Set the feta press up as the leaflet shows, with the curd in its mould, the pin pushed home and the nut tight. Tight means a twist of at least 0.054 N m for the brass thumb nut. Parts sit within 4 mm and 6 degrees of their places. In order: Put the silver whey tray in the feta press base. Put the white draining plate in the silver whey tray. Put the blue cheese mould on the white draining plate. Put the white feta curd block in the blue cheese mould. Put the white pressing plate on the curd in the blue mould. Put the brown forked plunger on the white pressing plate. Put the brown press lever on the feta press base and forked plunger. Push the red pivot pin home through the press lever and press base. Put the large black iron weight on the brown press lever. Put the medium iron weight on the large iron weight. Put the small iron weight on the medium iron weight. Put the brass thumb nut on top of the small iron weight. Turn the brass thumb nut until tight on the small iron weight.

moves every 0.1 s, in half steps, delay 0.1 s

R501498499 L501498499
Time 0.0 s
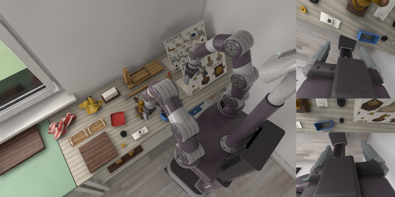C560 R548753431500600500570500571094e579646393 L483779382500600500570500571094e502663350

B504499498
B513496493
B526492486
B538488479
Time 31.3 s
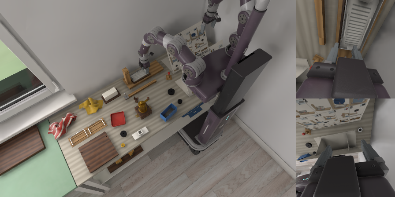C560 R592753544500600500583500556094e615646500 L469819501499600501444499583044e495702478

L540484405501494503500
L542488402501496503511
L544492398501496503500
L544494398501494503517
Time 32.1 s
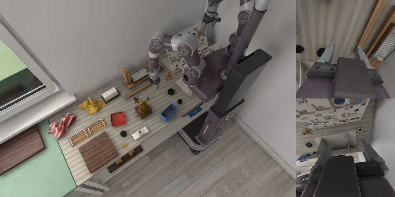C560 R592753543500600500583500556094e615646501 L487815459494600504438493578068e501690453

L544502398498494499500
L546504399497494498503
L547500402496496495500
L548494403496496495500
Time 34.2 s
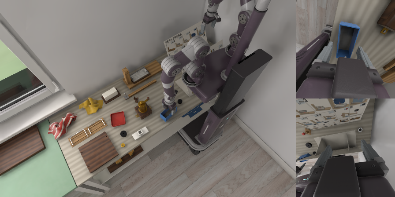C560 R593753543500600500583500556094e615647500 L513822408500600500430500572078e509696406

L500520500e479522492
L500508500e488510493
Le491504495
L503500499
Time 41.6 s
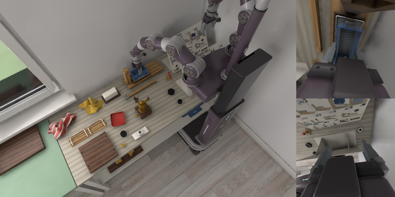C560 R592753543500600500583500556094e615646501 L454817500500600499445500583057e492709471

hold
L503498499500500500515
hold
hold
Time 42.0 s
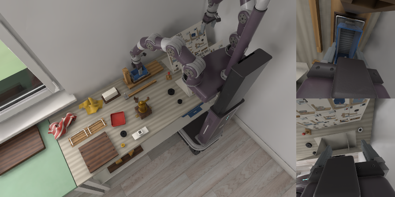C560 R592753543500600500583500556094e615646501 L454817500500600499445501583070e492709471

L501498498
L501494498
L501474498
L503456495
L506456478
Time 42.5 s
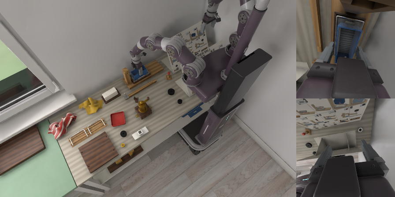C560 R592753544500600500583500556094e615646501 L454815500500600499445500583072e492707471

L512466456500498500503
L516476438
L522480424500498500496
L531482416
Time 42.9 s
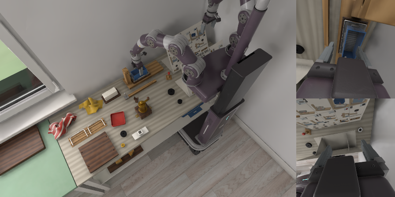C560 R592753543500600500583500556094e615646501 L456807490499600500444500583072e493695463

L537484415
L535484421499498497500
L531486432
L523488446
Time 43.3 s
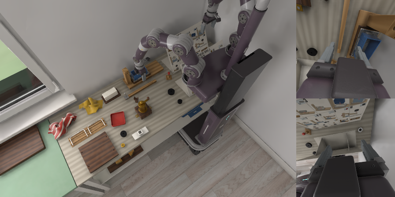C560 R592753543500600500583500556094e615646501 L462804475500600501443499582068e495688456

L515490460
L507494476
hold
hold
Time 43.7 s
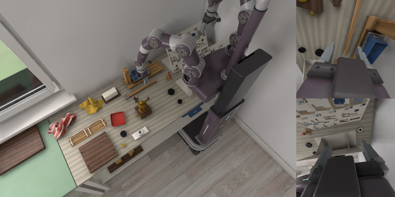C560 R592753543500600500583500556094e615646501 L466802466500600500443500582068e496684451

hold
B500504500
B500514500
B500528500
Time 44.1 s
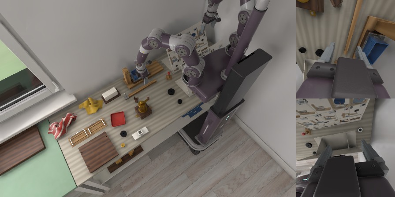C560 R592753543500600500583500556094e614646501 L465802466500600500443500582068e496684451

B500542500
B500552501
B500557501
B500557501
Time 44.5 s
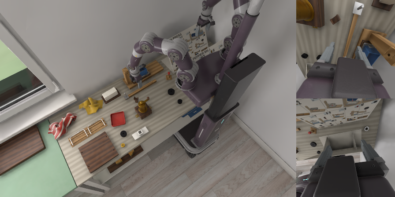C560 R575753532500600500583500556094e595646488 L449802454500600500443500582068e476684437

B500552500
B499543500
B499530500
B500516501
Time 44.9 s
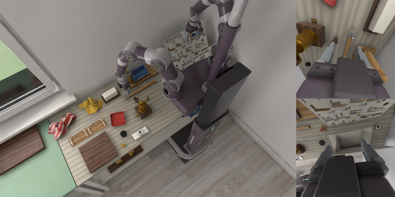C560 R558753521500600500583500556094e582646479 L432803443501600500443500582068e463684429

hold
hold
hold
hold
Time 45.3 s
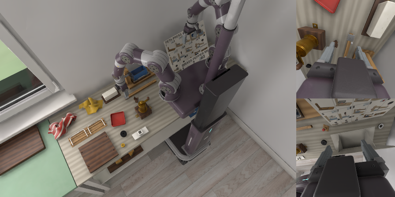C560 R556753519500600500583500556094e579646477 L430802441500600500443500582068e460684426

hold
hold
hold
hold
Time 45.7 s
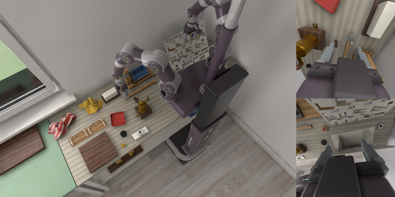C560 R555753519500600500583500556094e579646476 L429802440501600500442500582068e460684426

L489502507
L474510512
L459518515
L446522519
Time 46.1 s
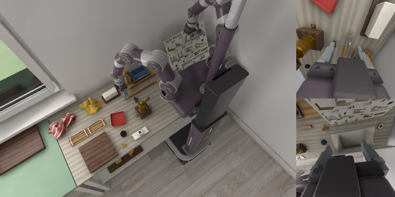C560 R556753519500600500583500556094e579646476 L425804443501600500443501582068e457688427

L434524524
L427526528
L424528529501500503500
L424530529
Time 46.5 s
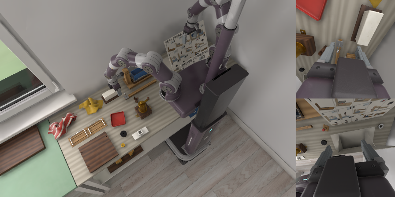C560 R556753519500600500583500556094e579646476 L412809447501600500443501582068e451697430

L433526525
L445522521
L461520514
L476518509
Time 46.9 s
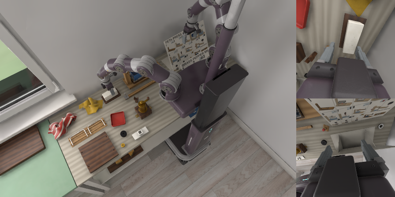C560 R556753519500600500583500556094e579646476 L398816453501600500443501582068e445712432

L490510505
hold
hold
hold
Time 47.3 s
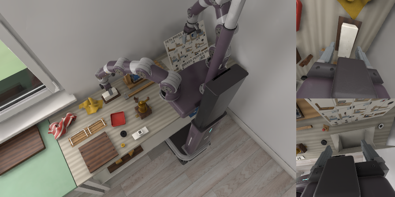C560 R556753519500600500583500556094e579646476 L394819454500600500443500582068e444717432

hold
hold
hold
L498510499
L498522499
